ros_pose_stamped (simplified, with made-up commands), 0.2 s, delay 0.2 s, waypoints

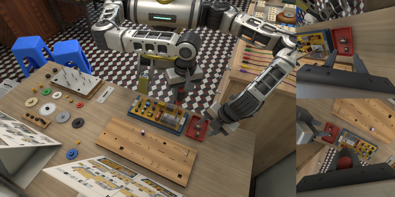R 405 126 177, 0 0 -100, 46 -89 0, 29. L 441 248 50, -7 -34 -94, 52 79 -32, 50. Base. Camera 838 124 673, -61 -17 -77, -24 97 -2
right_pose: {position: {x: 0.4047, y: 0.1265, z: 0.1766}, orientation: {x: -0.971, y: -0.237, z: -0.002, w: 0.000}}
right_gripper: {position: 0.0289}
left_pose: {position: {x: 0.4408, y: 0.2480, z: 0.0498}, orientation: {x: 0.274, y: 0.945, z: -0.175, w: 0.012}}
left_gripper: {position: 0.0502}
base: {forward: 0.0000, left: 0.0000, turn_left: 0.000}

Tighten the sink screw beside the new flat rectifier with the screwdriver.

right_pose: {position: {x: 0.4043, y: 0.1260, z: 0.1776}, orientation: {x: -0.776, y: -0.631, z: -0.001, w: 0.001}}
right_gripper: {position: 0.0004}
left_pose: {position: {x: 0.4403, y: 0.2475, z: 0.0496}, orientation: {x: 0.274, y: 0.945, z: -0.175, w: 0.012}}
base: {forward: 0.0001, left: 0.0000, turn_left: 0.000}
